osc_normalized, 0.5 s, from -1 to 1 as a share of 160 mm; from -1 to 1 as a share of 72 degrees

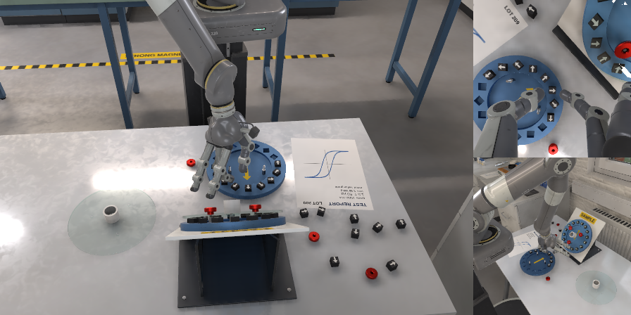R 419 -24 821, 25 13 -96, 59 -81 5, 28, tips 0 -27 176, 30 125 157, 0 25 178, -30 124 157. Base. Camera 1176 -184 1600, -71 15 -69, 20 98 1

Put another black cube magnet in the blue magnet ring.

[0.070, 0.556, 0.154, 0.003, 0.003, 0.154, 0.63, 0.000, 0.000, 0.000, 0.000, 0.000, 0.000, 0.000, 0.000, 0.000, 0.000, 0.000, 0.000, 0.000, 0.000, 0.000]
